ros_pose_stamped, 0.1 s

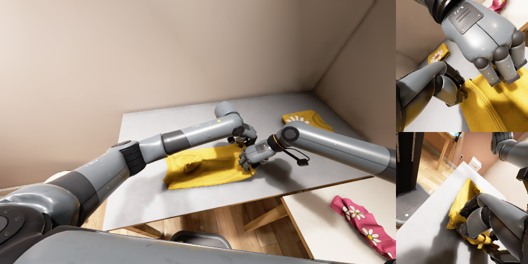R 420 -177 838, 0 0 -100, -21 98 0, 7, tips 18 37 121, 25 60 123, 6 61 124, -13 57 121. L 525 -157 837, -1 0 -100, -21 98 0, 6, tips 17 -38 122, 25 -60 124, 6 -61 124, -13 -57 121. Base. Camera 126 8 1406, 62 7 -78, 11 -99 0
right_pose: {position: {x: 0.4202, y: -0.1772, z: 0.8381}, orientation: {x: 0.105, y: -0.994, z: 0.001, w: 0.002}}
right_gripper: {position: 0.0068}
right_thumb: {thumb_x: 0.0176, thumb_y: 0.0373, thumb_z: 0.1214}
right_index: {index_x: 0.0247, index_y: 0.0600, index_z: 0.1234}
right_middle: {middle_x: 0.0056, middle_y: 0.0612, middle_z: 0.1240}
right_ring: {ring_x: -0.0135, ring_y: 0.0574, ring_z: 0.1210}
left_pose: {position: {x: 0.5248, y: -0.1573, z: 0.8371}, orientation: {x: 0.108, y: -0.994, z: 0.000, w: 0.004}}
left_gripper: {position: 0.0061}
left_thumb: {thumb_x: 0.0172, thumb_y: -0.0376, thumb_z: 0.1220}
left_index: {index_x: 0.0247, index_y: -0.0598, index_z: 0.1240}
left_middle: {middle_x: 0.0056, middle_y: -0.0607, middle_z: 0.1242}
left_ring: {ring_x: -0.0134, ring_y: -0.0566, ring_z: 0.1213}
base: {forward: 0.0000, left: 0.0000, turn_left: 0.000}

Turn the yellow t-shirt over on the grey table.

right_pose: {position: {x: 0.4183, y: -0.1688, z: 0.8591}, orientation: {x: 0.105, y: -0.995, z: 0.000, w: 0.002}}
right_gripper: {position: 0.0000}
right_thumb: {thumb_x: 0.0182, thumb_y: 0.0407, thumb_z: 0.1204}
right_index: {index_x: 0.0247, index_y: 0.0575, index_z: 0.1227}
right_middle: {middle_x: 0.0056, middle_y: 0.0606, middle_z: 0.1236}
right_ring: {ring_x: -0.0137, ring_y: 0.0579, ring_z: 0.1210}
left_pose: {position: {x: 0.5234, y: -0.1495, z: 0.8587}, orientation: {x: 0.108, y: -0.994, z: 0.000, w: 0.005}}
left_gripper: {position: 0.0000}
left_thumb: {thumb_x: 0.0178, thumb_y: -0.0422, thumb_z: 0.1207}
left_index: {index_x: 0.0247, index_y: -0.0548, index_z: 0.1230}
left_middle: {middle_x: 0.0056, middle_y: -0.0597, middle_z: 0.1234}
left_ring: {ring_x: -0.0135, ring_y: -0.0564, ring_z: 0.1213}
